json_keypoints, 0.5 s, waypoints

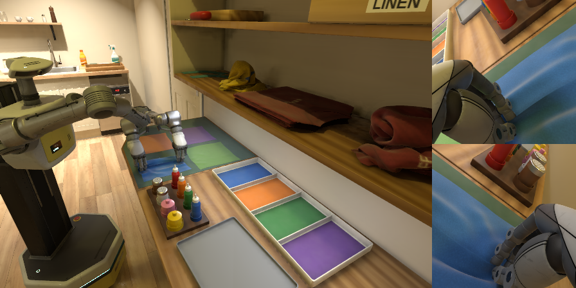R 503 18 19, 0 0 -100, 49 -87 0, 0, tips 18 45 132, 26 58 135, 7 57 134, -11 46 60. L 677 116 17, -1 0 -100, -49 87 1, 0, tips 18 -44 132, 25 -59 134, 7 -58 134, -12 -46 60. Base. Camera 902 -1002 699, -2 89 -46, 100 3 2
{"right": {"points": [503.1, 17.9, 139.2, 498.4, 27.1, 19.2, 508.1, 9.6, 19.1], "thumb": [17.8, 45.4, 132.4], "index": [26.0, 58.2, 134.9], "middle": [6.8, 57.1, 133.9], "ring": [-11.1, 46.4, 59.9]}, "left": {"points": [677.3, 115.4, 137.1, 671.6, 124.6, 17.2, 681.4, 107.2, 17.0], "thumb": [17.7, -44.2, 132.4], "index": [25.0, -59.4, 134.0], "middle": [6.6, -58.0, 134.4], "ring": [-11.6, -46.2, 60.4]}, "base": [0.0, 0.0, 0.000]}

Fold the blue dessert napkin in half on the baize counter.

{"right": {"points": [502.7, 18.4, 152.1, 497.9, 27.6, 32.1, 507.6, 10.1, 32.1], "thumb": [18.8, 56.2, 128.4], "index": [23.9, 49.7, 132.5], "middle": [5.8, 51.0, 132.0], "ring": [-11.0, 46.5, 59.9]}, "left": {"points": [676.6, 115.4, 151.7, 671.0, 124.6, 31.8, 680.9, 107.2, 31.6], "thumb": [18.0, -55.2, 128.0], "index": [24.0, -54.4, 132.1], "middle": [5.9, -52.5, 130.9]}}
